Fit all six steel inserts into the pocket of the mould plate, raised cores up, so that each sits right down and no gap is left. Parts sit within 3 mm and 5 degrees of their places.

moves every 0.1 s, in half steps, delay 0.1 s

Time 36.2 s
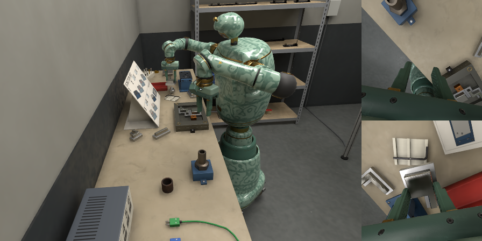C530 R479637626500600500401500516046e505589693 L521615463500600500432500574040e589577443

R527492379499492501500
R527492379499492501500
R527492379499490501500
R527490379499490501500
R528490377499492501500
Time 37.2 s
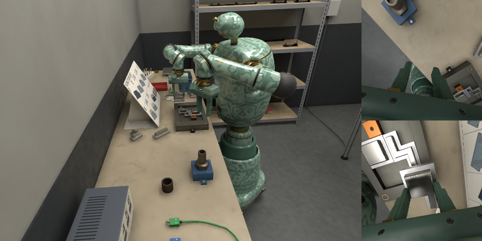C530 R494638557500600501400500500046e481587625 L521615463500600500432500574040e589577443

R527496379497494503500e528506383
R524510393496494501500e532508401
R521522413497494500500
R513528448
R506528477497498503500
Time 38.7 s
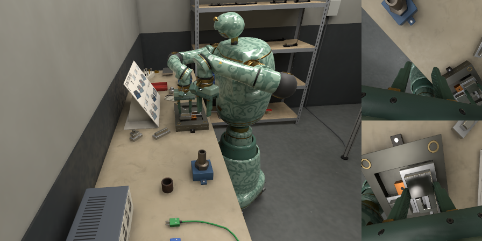C530 R501648529500600500400500495046e489594601 L521616463500600500432500574040e589577443

R500504500
R500504500
R503504500
R501502501
R501504501
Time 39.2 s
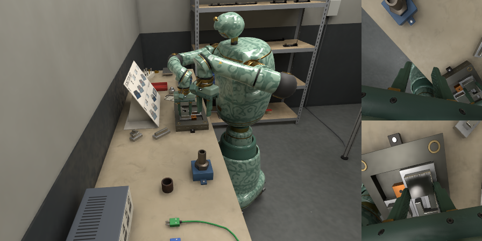C530 R501651528500600500400500495046e489596601 L521616463500600500432500574040e589577443

R501504501
R503504500
R503504500
R501510501500500500510
hold
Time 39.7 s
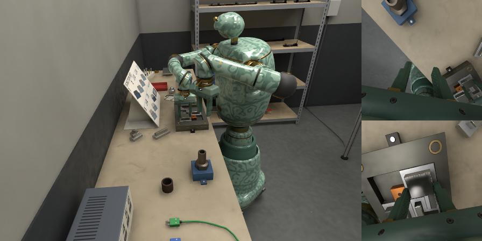C530 R501654528500600500400500495046e489598600 L521615463500600500432500574040e589577443

hold
hold
hold
hold
R501480501
R496462499
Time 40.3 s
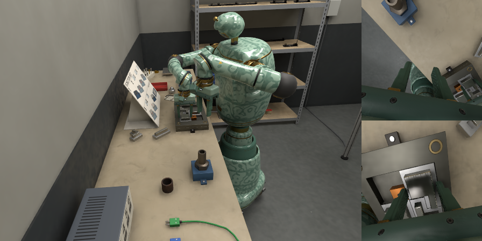C530 R501654528500600500400500495056e489598601 L521616463500600500432500574040e589577443

R470450493
R445448487
R437460484
R442474484
R455486488
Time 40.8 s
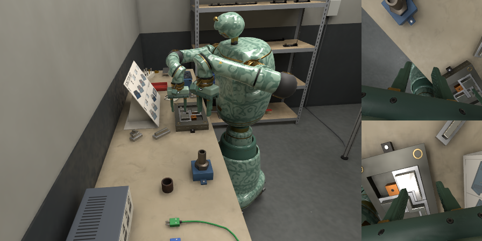C530 R490642525500600500400501495056e490588598 L521615463500600500432500574040e589577443

R472492494
R486496497
hold
hold
R501500501499500501500
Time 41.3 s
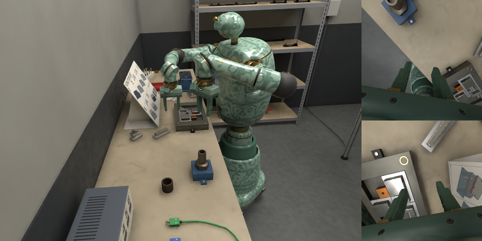C530 R484641524500600500400500495056e491587597 L521615463500600500432500574040e589577443

hold
hold
hold
B500503499
B501508498
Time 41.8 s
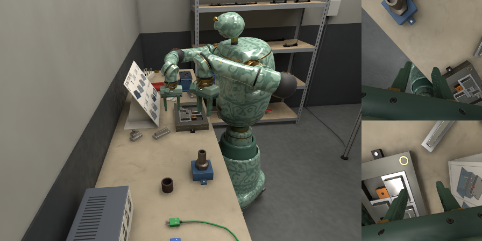C530 R484641524500600499400500495056e491588597 L521615463500600500432500574040e589577443

B501513497
B501518496
B502523495
B502528494
B503532493
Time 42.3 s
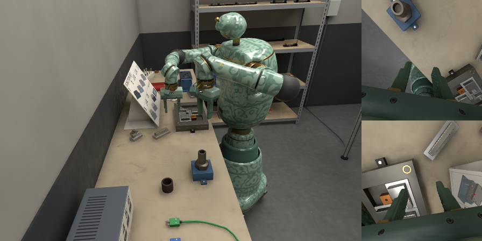C530 R485641517500600499400500496056e493588588 L521615455500600500433500575040e588577432

B503537492
B503541491
R501498499 B504544490
B505548489
B505551488
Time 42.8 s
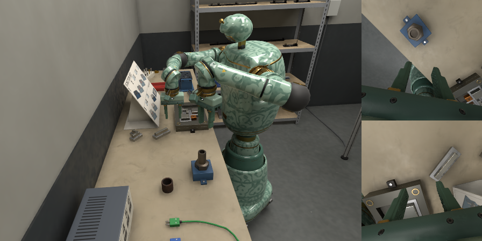C530 R486641499500600499400500500056e497587569 L521615435500600500436500577040e587577409

B504553488
B504554488
B505556487
B505557487
B505557487
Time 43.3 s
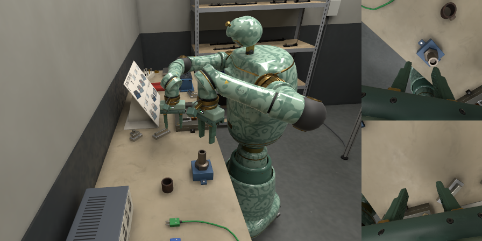C530 R487641474500600499400500505056e501587544 L518615410500600500440500580040e583577380

B505558487
B505557488
B505556488
B505554488
B505553488
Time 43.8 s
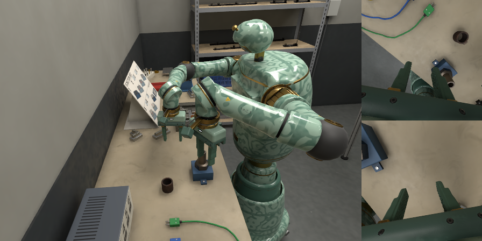C530 R487641449500600499400500509056e504587518 L515616383500600500444500583040e578577350

B505550488
B504547489
B503542491
B503539491
B503535492
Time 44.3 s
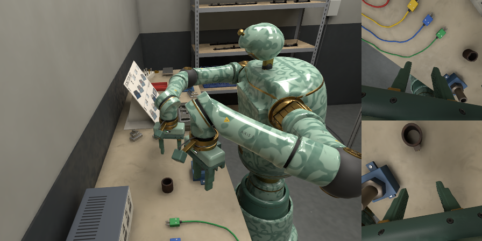C530 R486641428500600500401500513056e506587497 L511615361500600500447500585040e573577327

B503531493
B502526494
B502520496
B501516497
B501511497
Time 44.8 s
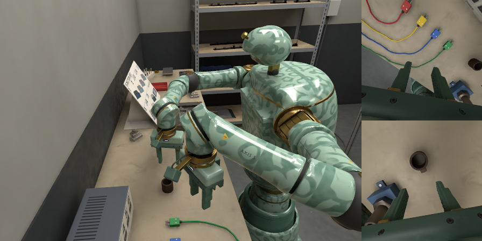C530 R485641416500600500401500516056e506587486 L509615348500600500449500586040e570577314

hold
hold
hold
hold
hold
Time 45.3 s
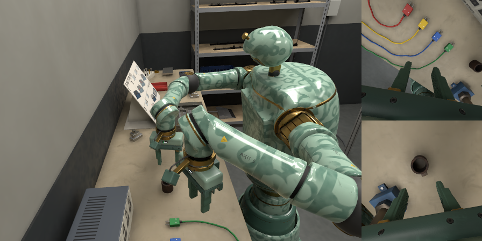C530 R484641415500600499401500516056e506587485 L508615347500600500449500586040e569577313

hold
hold
R488500522500502500485
R474502545500506500500
R458504572500510500500
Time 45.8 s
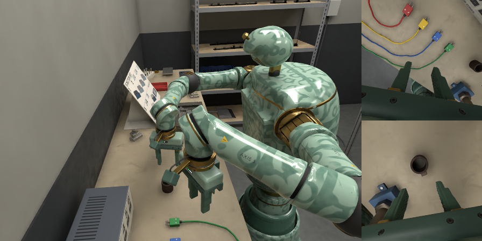C530 R482641418500600500401500517041e505588489 L508615347500600500449500586040e570577313

R445504590500514500500
R441504597500518500500
R444506597500518500500
R442506598501518499500
R441506600501518499500
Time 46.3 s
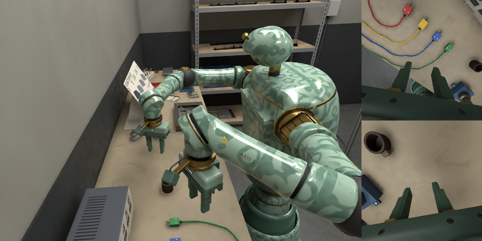C530 R469642439499600499405500530041e503588505 L508615347500600500449500586040e570577313

R441504597500518500500
R441504597500518500500
R439504598501520501500e504508541
R441506597501520501500
R441506597500518500500
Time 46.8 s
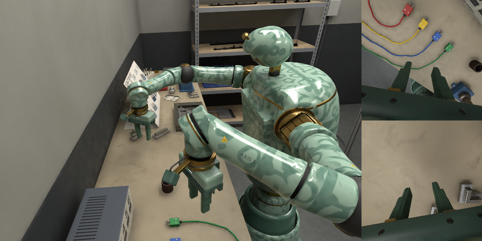C530 R452644466500600499411500546041e503589519 L508615347500600500449500586040e570577313

R441506594500516500500
R448508584501514501500
R458514569501510501500
R474520542501506501500
R488524517
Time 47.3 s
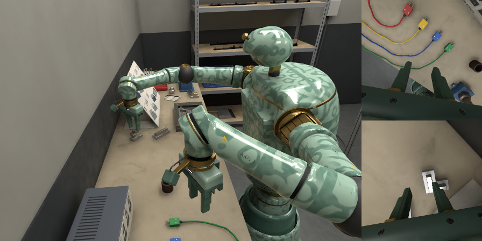C530 R437647492500600499419500559041e503591522 L508615347500600500449500586040e570577313

R497514503
R500504500
hold
hold
R503516503500502500500
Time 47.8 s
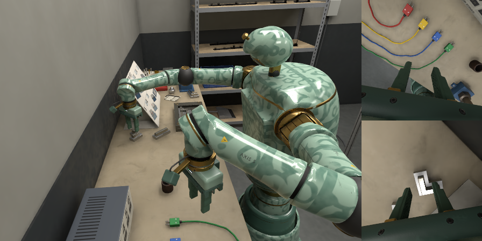C530 R436650493500600500419500559041e503592521 L508615347500600500449500586040e569577313

R506530506
R506536506
R503532503500500500500
R503524500
R501514499
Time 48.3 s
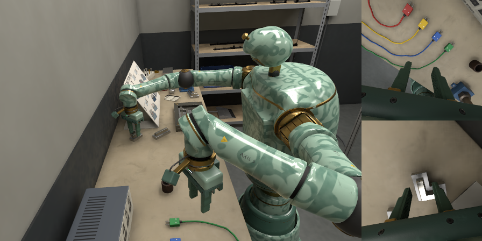C530 R437658494500600500420500560041e503596522 L508615347500600500449500586040e569577313

hold
hold
R501498501500500500460
hold
hold
